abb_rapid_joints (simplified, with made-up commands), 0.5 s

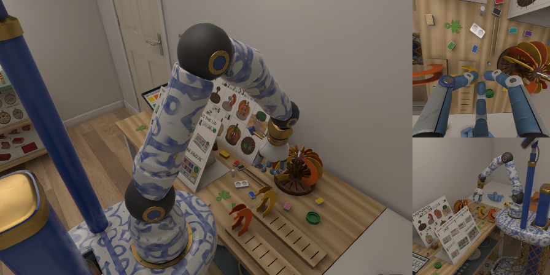R joints 19 21 15 120 12 36 8, 466 8 183, 9 21 -97, 92 -39 0, 14, tips 0 -15 147, 13 7 146, -13 8 146. Torso joints 590. Base. Camera -58 -426 821, 44 67 -60, 80 -59 -6
MoveAbsJ [19.0,20.9,14.5,119.9,12.3,36.4,8.0], v10, fine, tool0;
g_MoveTo 14.0;
Set_thumb [0.0,-15.2,146.6];
Set_index [13.2,7.2,146.3];
Set_middle [-12.7,7.6,146.0];
Set_torso [589.9];
Set_base [0.0,0.0,0.0];

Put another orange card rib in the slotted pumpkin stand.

MoveAbsJ [25.0,21.2,18.9,119.9,10.1,41.6,-12.5], v50, fine, tool0;
g_MoveTo 13.9;
Set_thumb [0.0,-14.7,146.4];
Set_index [13.3,7.2,146.2];
Set_middle [-12.5,7.4,145.9];
Set_base [0.0,0.1,0.0];
